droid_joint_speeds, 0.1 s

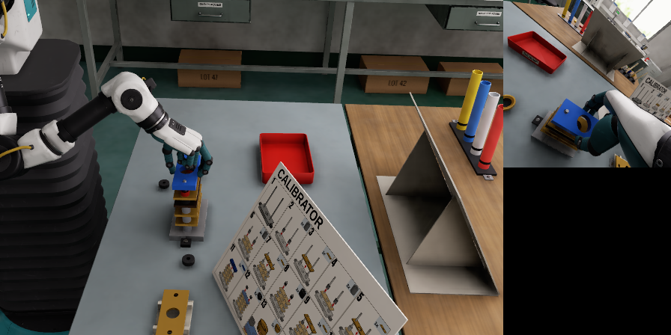R joints 5 31 120 23 -85 20, 450 -346 960, 0 0 -100, 99 -10 0, 46, tips 15 16 124, 24 77 125, 6 77 125, -10 40 59, -21 40 54. Torso joints 400. Base. Camera 498 -1347 1683, 8 81 -58, 100 -8 3

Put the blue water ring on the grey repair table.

[0.05, 0.05, 0.03, 0.05, -0.06, 0.03, 0.68, 0.000, 0.000, 0.000, 0.000, 0.000, 0.000, 0.000, 0.000, 0.000, 0.000, 0.000, 0.000, 0.000, 0.000, 0.000, 0.000, 0.000, 0.000, 0.00]
